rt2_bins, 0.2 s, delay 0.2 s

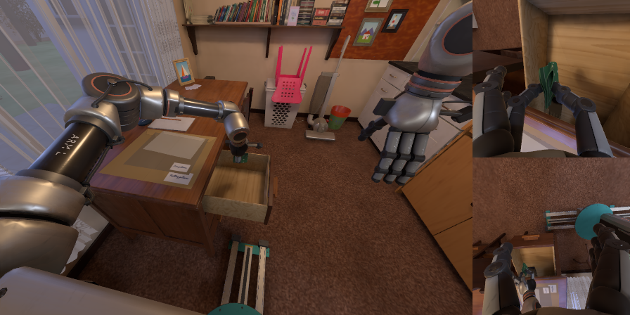R 477 -262 456, 0 0 -100, -100 0 0, 126, tips 0 -75 145, 23 74 146, 0 74 147, -23 74 147. L 679 100 203, 39 0 -92, -92 1 -39, 1, tips 0 7 145, 23 -78 145, 0 -11 148, -23 -78 145. Base. Camera 132 15 712, 72 14 -68, 18 -98 0

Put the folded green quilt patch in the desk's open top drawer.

0 128 128 128 128 128 128 0 128 128 128 128 128 128 128 128 128 128 128 128 129 128 99 128 122 128 255 128 128 128 128 128 128 128 128 128 128 128 128 128 128 128
